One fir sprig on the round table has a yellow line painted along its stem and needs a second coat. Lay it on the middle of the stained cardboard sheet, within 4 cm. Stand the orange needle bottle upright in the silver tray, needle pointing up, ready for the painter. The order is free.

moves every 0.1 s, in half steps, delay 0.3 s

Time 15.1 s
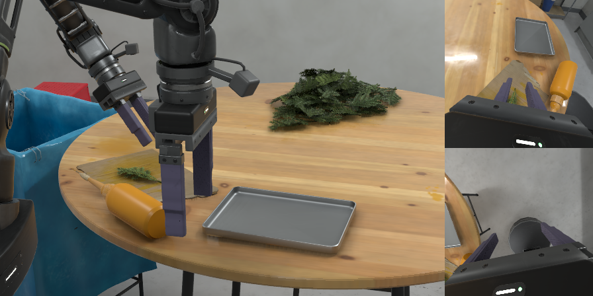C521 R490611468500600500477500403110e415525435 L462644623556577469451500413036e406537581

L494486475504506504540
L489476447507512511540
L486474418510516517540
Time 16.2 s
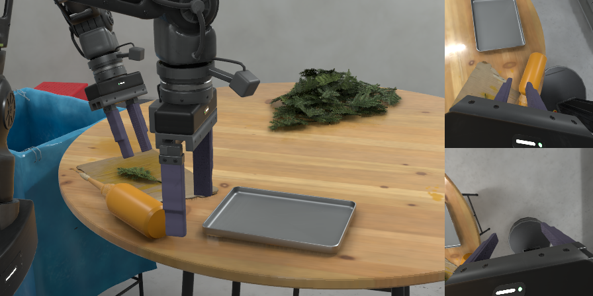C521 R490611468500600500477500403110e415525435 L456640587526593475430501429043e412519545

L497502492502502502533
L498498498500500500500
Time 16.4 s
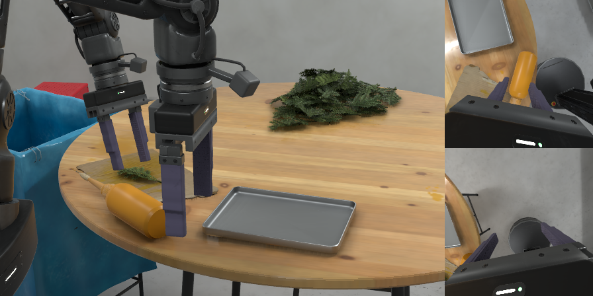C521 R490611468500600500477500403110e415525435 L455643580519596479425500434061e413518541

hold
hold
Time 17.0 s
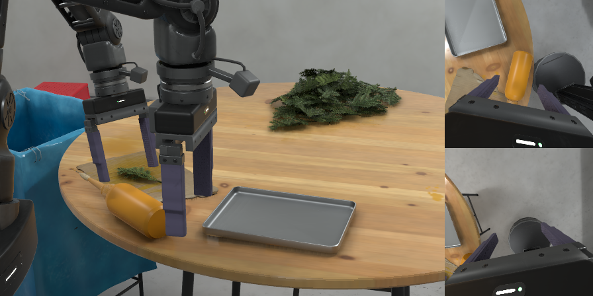C521 R490611468500600500477500403110e415525435 L454644578517596480424500435098e413518540

L514566481481500484500
L512562481481500484500
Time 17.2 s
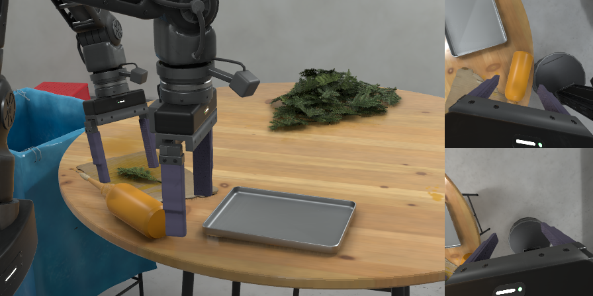C521 R490611468500600500477500403110e415525435 L455647577519595477424500436098e413519547

L509550485485500487500
L507534489491500491500
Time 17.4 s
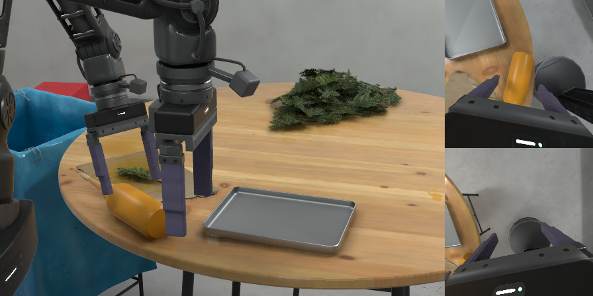C521 R490611468500600500477500403110e415525435 L457654576524593471423500436098e412523558

L505522490495500493500
L501512494496498496500
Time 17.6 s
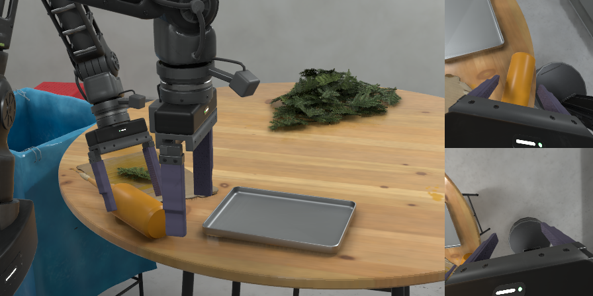C521 R490611468500600500477500403110e415525435 L458661574529589464423500436098e412528567

hold
hold
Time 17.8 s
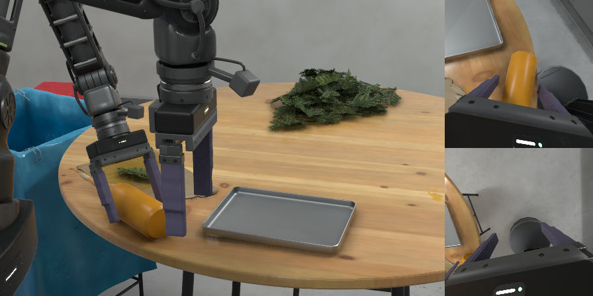C521 R490611468500600500477500403110e415525435 L459664573532587461423500436098e412530571

L498498498500500500465
hold
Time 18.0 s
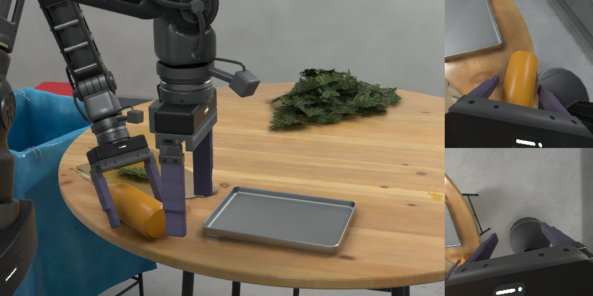C521 R490611468500600500477500403110e415525435 L459665572533586460423500436098e412531572

hold
hold
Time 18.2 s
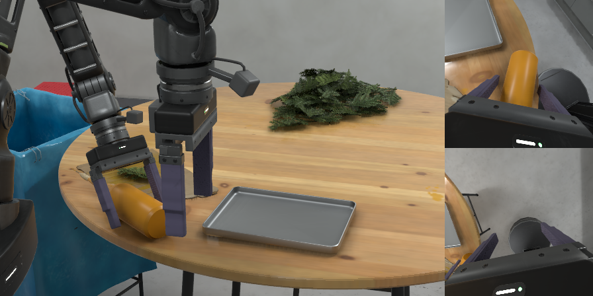C521 R490611468500600500477500403110e415525435 L459665572533586460423500436098e412531572

hold
hold
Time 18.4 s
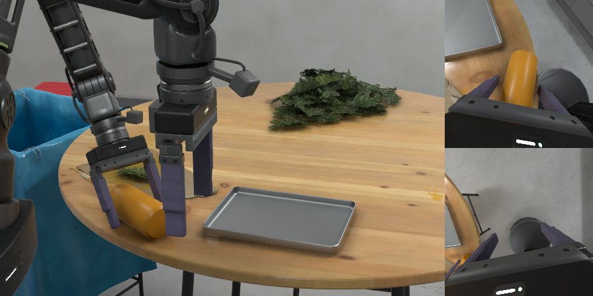C521 R490611468500600500477500403110e415525435 L459665572533586460423500436091e412531572

hold
hold
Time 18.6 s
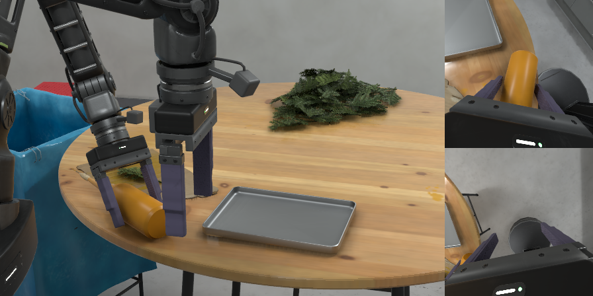C521 R490611468500600500477500403110e415525435 L459665572533586460423500436073e412531572

L498498500502500500500
L500494498508500505500
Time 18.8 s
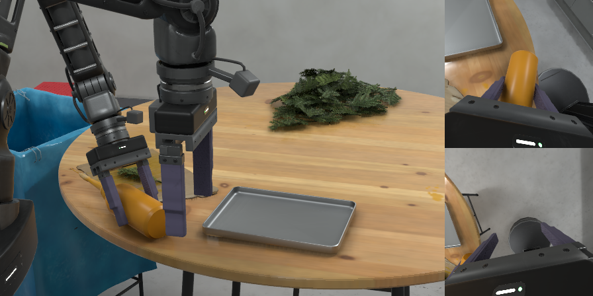C521 R490611468500600500477500403110e415525435 L459665572533586460423500436066e412531572

L500488496513500509500
L503482494517502516500
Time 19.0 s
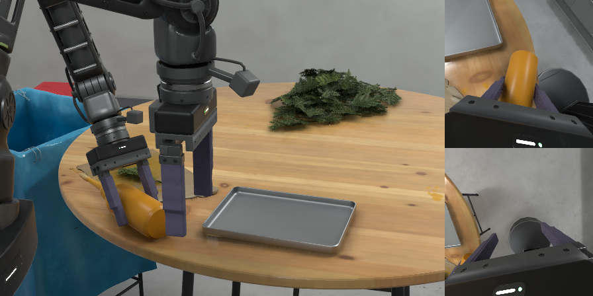C521 R490611468500600500477500403110e415525435 L459665572533586460423500436066e412531572

L503476494522502518504
L503468494524500520500
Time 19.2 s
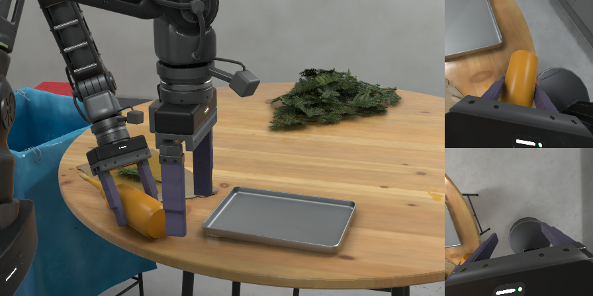C521 R490611468500600500477500403110e415525435 L459665572531588463423500436066e413528568

L503456492524500520500
L507444495524500518500
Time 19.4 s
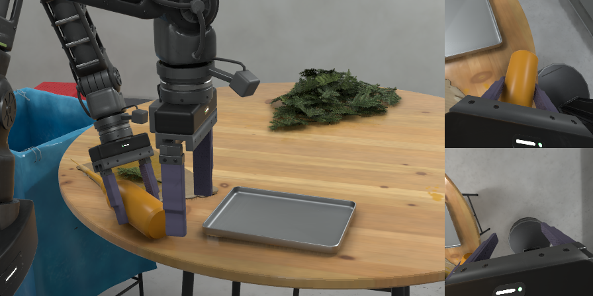C521 R490611468500600500477500403110e415525435 L460664572526591468423500436066e413527566

L505436492524500518500e494476413
L503444492519500516500e499482426
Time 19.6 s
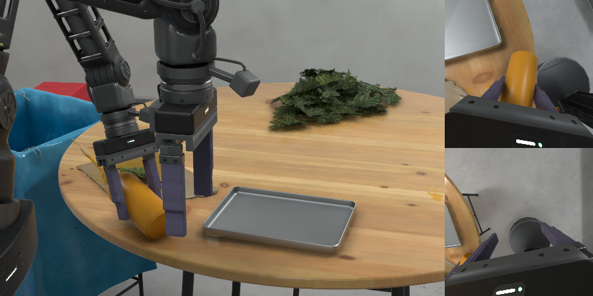C521 R490611468500600500477500403110e415525435 L460660571517596479423500436067e413522555

L500458496511500511500e501490448
L500478498506500505500
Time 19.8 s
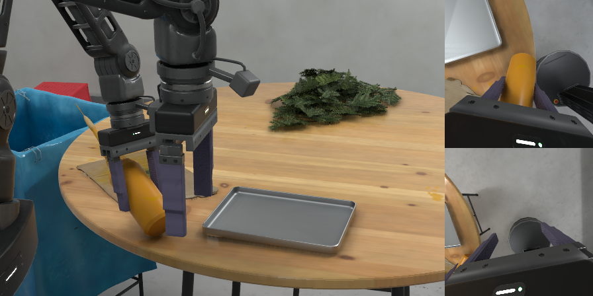C521 R490611468500600500477500403110e415525435 L461653570510599488423500436066e412519545

hold
hold
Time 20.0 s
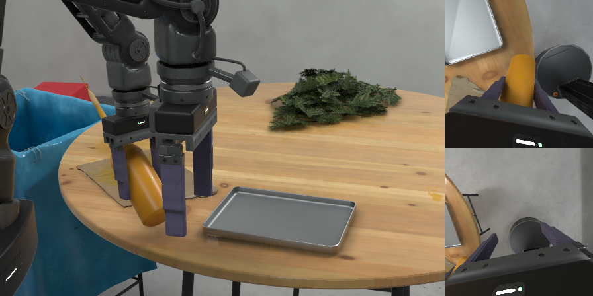C521 R490611468500600500477500403110e415525435 L461648570504600495423500436067e412517539

L513482507504506502500
L533470517508514505500
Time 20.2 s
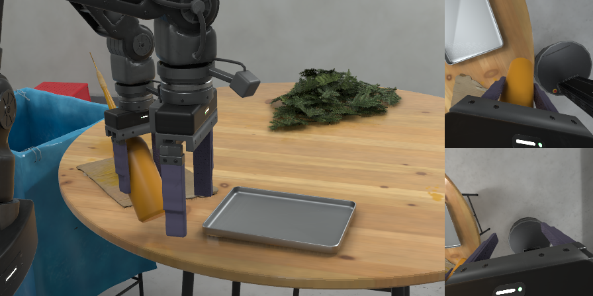C521 R491611468500600500477500403110e415525435 L462647570503600497423500436067e412517538

L546468520511522509500
L556472519515526509500
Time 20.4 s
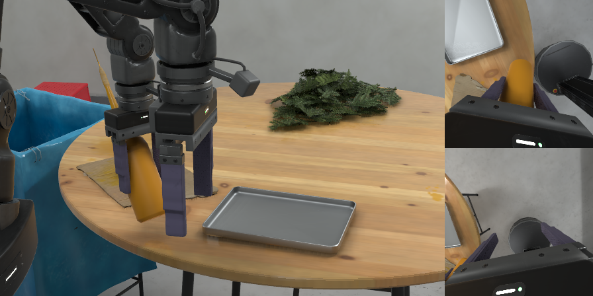C521 R490611468500600500477500403110e415525435 L462647570503600497423500437066e412517538

L563478516517528510500
L563482510517530508500
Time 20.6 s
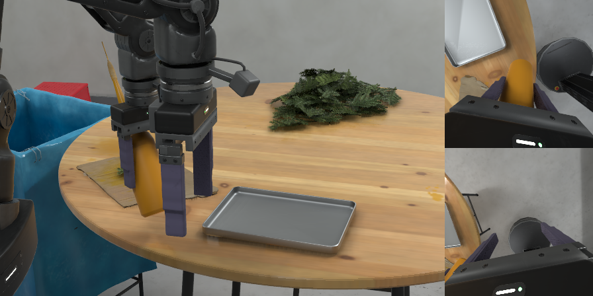C521 R490611468500600500477500403110e415525435 L466643572500600500418500442066e414518541

L564486508518530506500
L568488508520530504500
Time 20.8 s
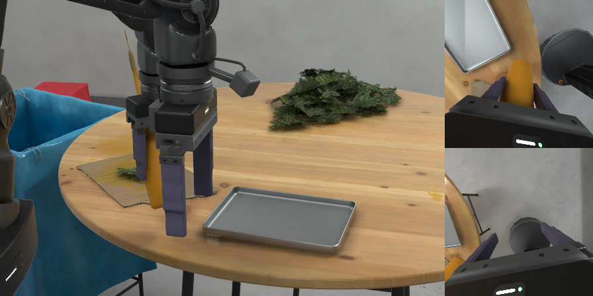C521 R491611468500600500477500403110e415525435 L473641575495600507413499451066e416520547

L569492509520530504500
L568496502520528504500
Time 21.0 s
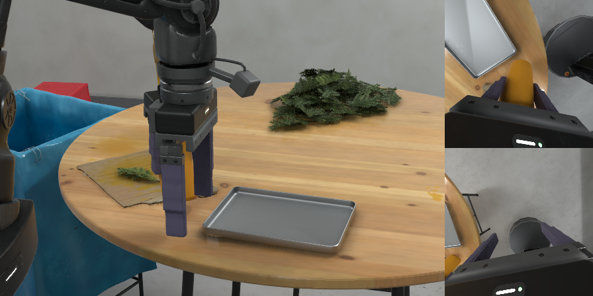C521 R491611468500600500477500403110e415525435 L480639576493599514408499461066e417524559

L566498500522528502500
L566498500522530502500e557536511
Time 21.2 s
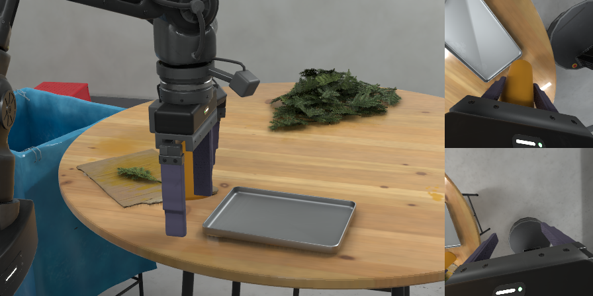C521 R490611468500600500477500403110e415525435 L488639577493597522404500472066e420532571

L566498500520532502500e557524493
L566500498520532500500e554516481
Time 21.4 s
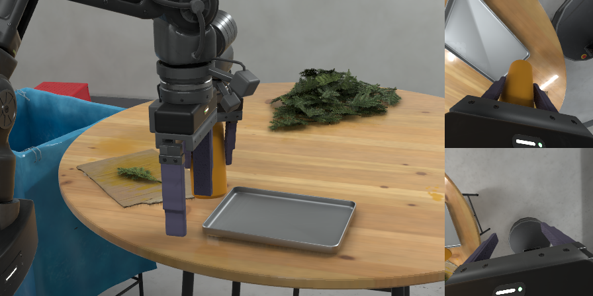C521 R491611468500600500477500403110e415525435 L495639578494595530402500482066e427537575

L568504498520530498500e552514477
L571510497520530498500e553516473
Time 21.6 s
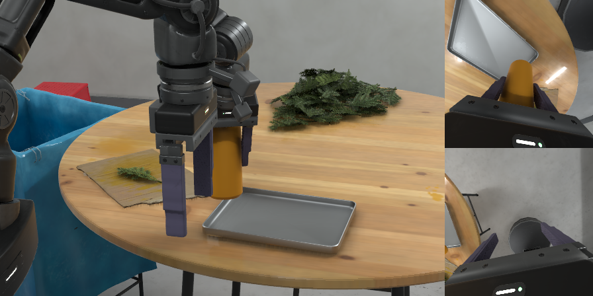C521 R491611468500600500477500403110e415525435 L503639578497593538400500493066e433540575

L569526493518528498500e555522471
L561540488514522497500e554532479
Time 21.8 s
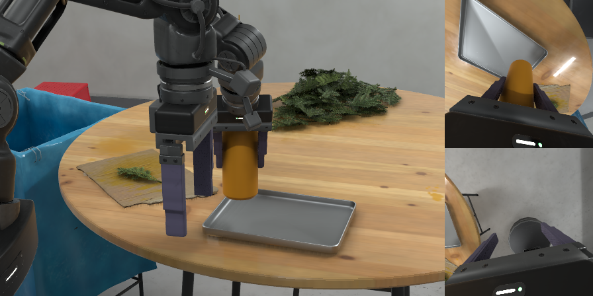C521 R491611468500600500477500403110e415525435 L511640578502589545400500504066e439542573

L539540490510514497500
L517534494504508498500
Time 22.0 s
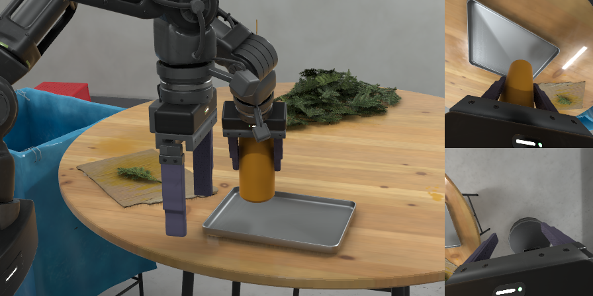C521 R490611468500600500477500403110e415525435 L519642578508586551401500515066e445545570

L502526496
L496518498
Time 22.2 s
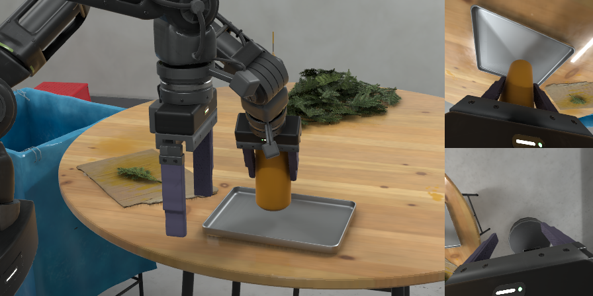C521 R491611468500600500477500403110e415525435 L526647577512583554402500522066e451549568

hold
hold
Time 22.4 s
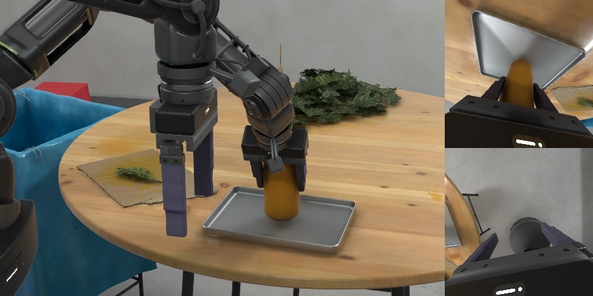C521 R491611468500600500477500403110e415525435 L527651577513583555403500524066e452551569

hold
hold
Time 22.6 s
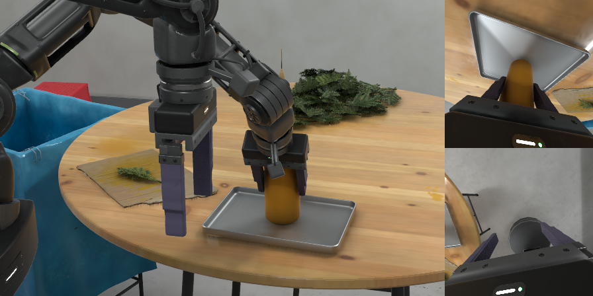C521 R490611468500600500477500403110e415525435 L527652577514582555403500524066e452551569

L496508500494500501500
L496506502490500503500
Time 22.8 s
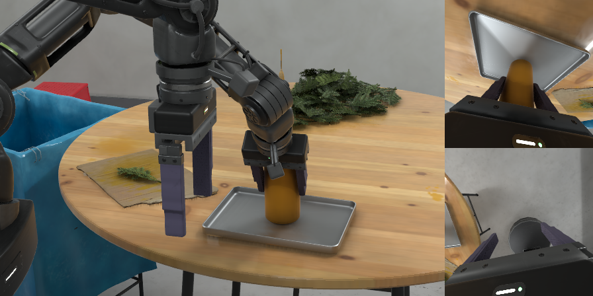C521 R490611468500600500477500403110e415525435 L527652577514582555403500524066e452551569

L496504502488500503500
L496502502490502503500
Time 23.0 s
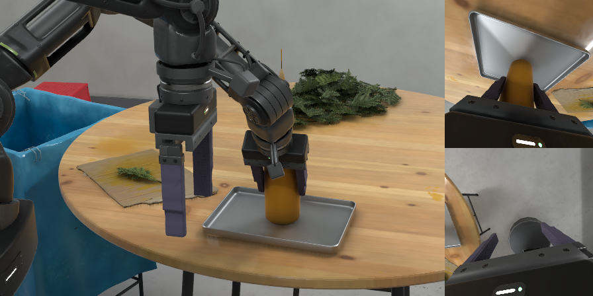C521 R490611468500600500477500403110e415525435 L527652577514582555403500524066e452551569

L496500500494502501500
L496500498498500500500
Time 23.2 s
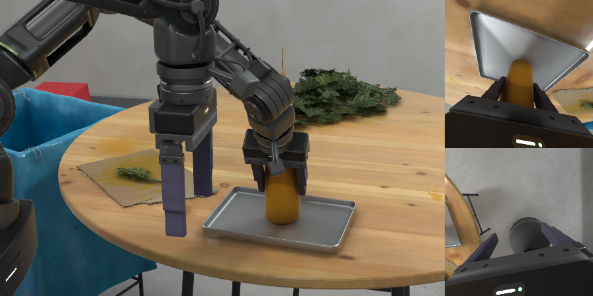C521 R491611468500600500477500403110e415525435 L527652578513585551403500524066e451551570

hold
hold
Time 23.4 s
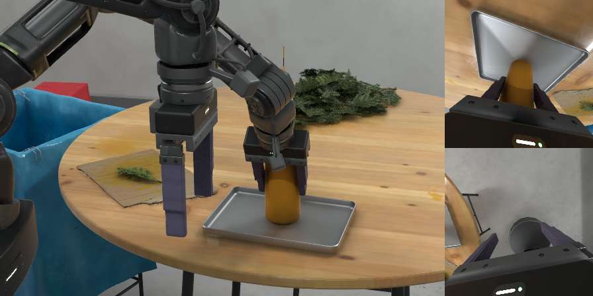C521 R491611468500600500477500403110e415525435 L527652578512587548403500524066e450550570

L496502498500500500530
hold
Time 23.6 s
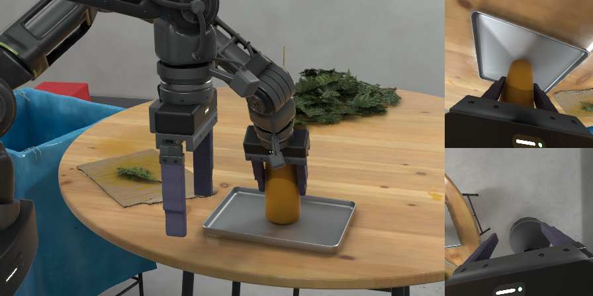C521 R490611468500600500477500403110e415525435 L527652578512587548403500524066e450550570

hold
hold
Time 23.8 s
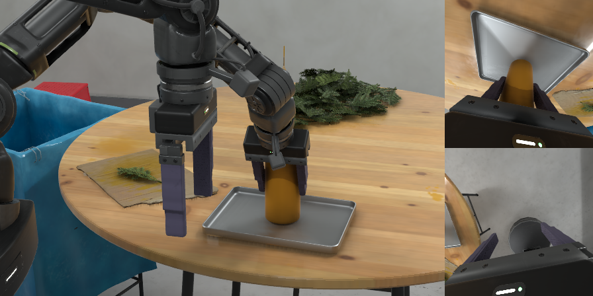C521 R490611468500600500477500403110e415525435 L527652578512587548403500524066e450550570

hold
hold
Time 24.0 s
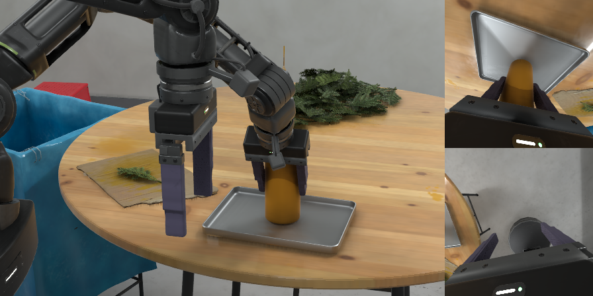C521 R490611468500600500477500403110e415525435 L527652578512587548403500524066e450550570

hold
hold
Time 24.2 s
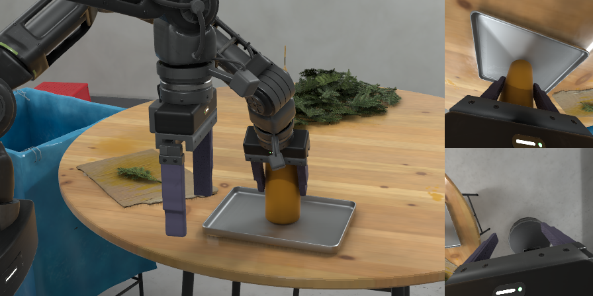C521 R490611468500600500477500403110e415525435 L527653578512587548403500524078e451551570

L495494487
L491488469
